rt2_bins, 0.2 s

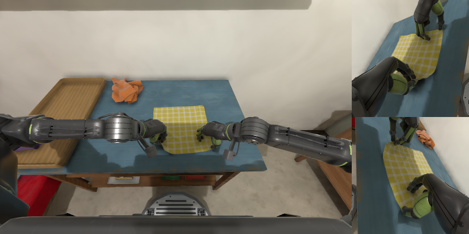R 364 -134 776, 3 3 -100, 66 75 4, 43, tips 14 16 124, 24 75 125, 6 74 125, -10 40 65, -21 39 58. L 356 70 804, 0 0 -100, -75 66 0, 0, tips 16 -42 123, 24 -55 125, 6 -55 124, -10 -43 56, -22 -42 51. Base. Head 0 51. Camera 96 0 1290, 62 0 -78, 0 -100 0

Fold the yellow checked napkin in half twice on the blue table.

0 130 130 128 129 127 128 184 128 130 127 128 126 127 128 127 127 128 128 127 128 129 127 128 128 128 128 128 128 254 128 128 128 128 128 128 128 128 128 128 128 128 128 128 128 128 128 128 128 128
